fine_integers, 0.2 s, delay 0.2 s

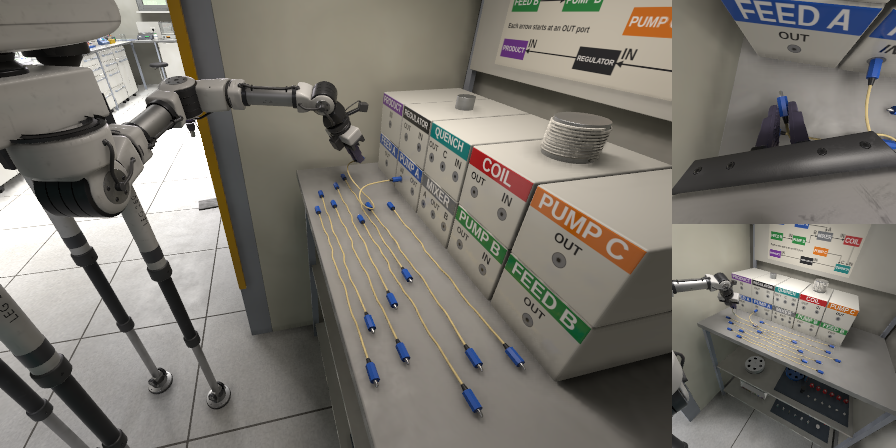R 611 546 81, 34 41 -85, 78 -63 0, 14. Base. Camera 787 -355 454, -22 80 -56, 97 26 0
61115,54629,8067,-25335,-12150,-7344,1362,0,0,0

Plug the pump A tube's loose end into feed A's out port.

63223,56652,6744,-27990,-7225,-8267,0,14,9,0
